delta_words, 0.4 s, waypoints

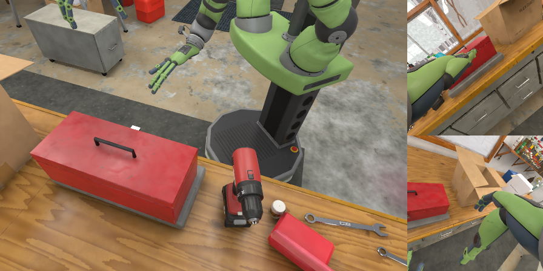R -277 317 688, 0 100 0, -90 0 -44, 118, tips 15 -28 141, 23 110 144, 6 110 144. L -78 558 704, -17 95 -26, 52 31 79, 31, tips 62 -122 85, 27 -163 112, 4 -174 118. Camera 699, 3 76 65, 100 -5 0

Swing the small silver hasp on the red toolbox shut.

done
